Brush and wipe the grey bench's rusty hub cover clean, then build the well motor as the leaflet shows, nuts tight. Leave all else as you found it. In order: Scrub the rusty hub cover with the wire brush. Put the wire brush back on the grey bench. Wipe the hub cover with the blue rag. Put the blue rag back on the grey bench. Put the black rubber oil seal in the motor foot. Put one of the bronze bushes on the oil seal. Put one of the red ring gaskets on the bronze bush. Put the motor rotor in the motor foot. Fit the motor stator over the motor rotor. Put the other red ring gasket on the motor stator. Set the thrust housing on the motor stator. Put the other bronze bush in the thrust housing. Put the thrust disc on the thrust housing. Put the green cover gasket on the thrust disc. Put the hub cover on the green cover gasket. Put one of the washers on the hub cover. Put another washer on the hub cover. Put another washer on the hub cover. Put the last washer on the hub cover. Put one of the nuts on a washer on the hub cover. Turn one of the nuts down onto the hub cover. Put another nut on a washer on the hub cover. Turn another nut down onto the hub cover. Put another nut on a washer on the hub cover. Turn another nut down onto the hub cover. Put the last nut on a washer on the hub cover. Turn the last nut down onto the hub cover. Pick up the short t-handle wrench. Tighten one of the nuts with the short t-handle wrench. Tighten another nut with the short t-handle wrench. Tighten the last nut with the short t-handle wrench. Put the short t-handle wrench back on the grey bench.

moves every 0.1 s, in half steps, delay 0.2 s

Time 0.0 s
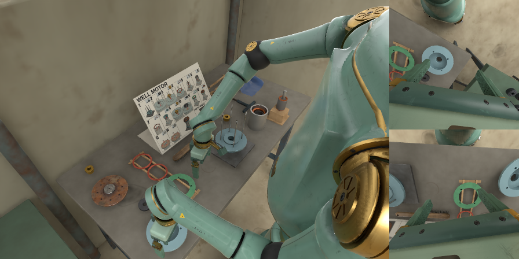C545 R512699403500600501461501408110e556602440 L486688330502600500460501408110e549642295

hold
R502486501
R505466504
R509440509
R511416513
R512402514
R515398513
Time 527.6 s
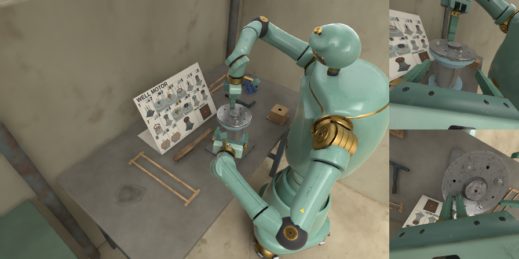C545 R547680472499600501490501401009e576620537 L543687438526512596597501474109e575686331

R502500501500584500500
R502500501500596500500
R502500501500600500500
R502500501500602500500
R502500501500602500500
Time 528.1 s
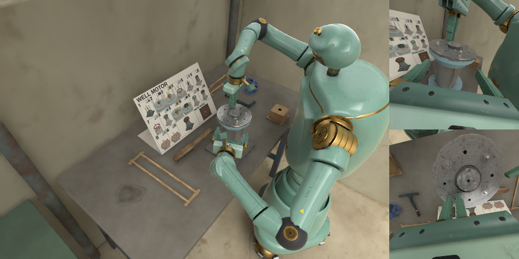C545 R546680471500600501428501431009e575623538 L543687438526512596597501474109e574686331

R502500501500602500500
R502500501500602500500
R502500501500602500500e494520501
R502500501500602500500e494520501
R502500501500602500500e496518502
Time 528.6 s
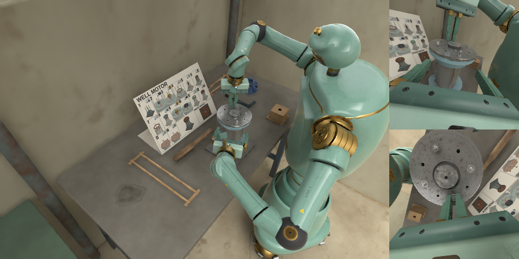C545 R545680470501600500401501516009e574627538 L543688438526512596597501474109e575686331

R502500501501602498500e494518498
R502500501501602498500
R502500501502602501500
R503500502502602501500
R503500502500602500500
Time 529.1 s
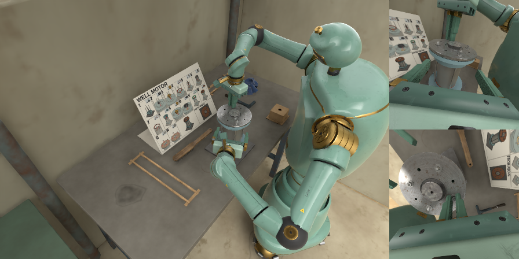C545 R544680471502600500453501588009e573631538 L543688438526512596597501474109e575686331

R503500500500602500500
R503500500500602500500
R503500500500602500500
R503500500500602500500e494528498
R503500500500602500500
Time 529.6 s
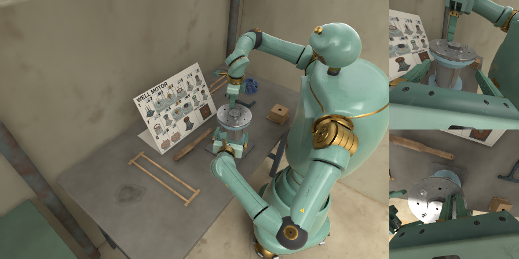C545 R543680473500600499542501591009e572636538 L543688438526512596597501474109e575686331

R503500500500602500500
R503500500500602500500
R503500500498602499500
R503500500498600499500
R503500500500590500500
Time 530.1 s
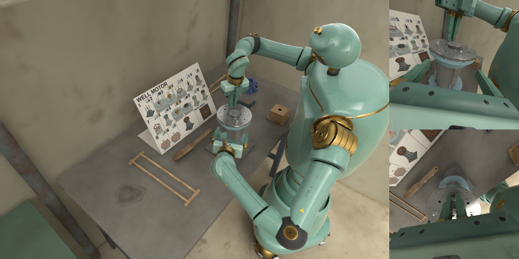C545 R545680473499600499598501521009e571642538 L543687438526512596597501474109e575686331

R501500498500578500500
R501500498500560500500
R501500498498542499500
R501500498498522499500
R501500498500508500500
